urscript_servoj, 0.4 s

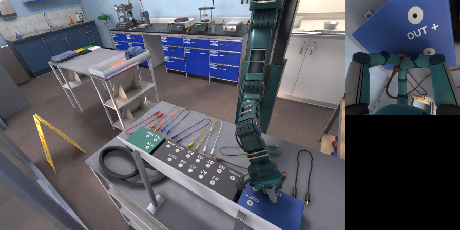R joints -14 42 57 33 -55 163, 638 252 886, -1 39 -92, -86 -48 -19, 5, tips 0 -14 136, 4 2 131, -13 7 137. Torso joints 676. Base. Camera 1043 224 1503, -59 -54 -60, -59 79 -12
servoj([-0.2524, 0.7310, 0.9923, 0.5799, -0.9554, 2.8384])
rq_move(246)
set_thumb([0.000, -0.014, 0.136])
set_index([0.004, 0.002, 0.131])
set_middle([-0.013, 0.007, 0.137])
set_torso([0.676])
set_base([0.000, 0.000, 0.0000])

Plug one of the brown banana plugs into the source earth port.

servoj([-0.2566, 0.7224, 1.0509, 0.5539, -0.9990, 2.8762])
rq_move(227)
set_thumb([0.000, -0.018, 0.136])
set_index([0.015, 0.009, 0.136])
set_middle([-0.015, 0.009, 0.136])
set_base([0.000, 0.000, 0.0001])
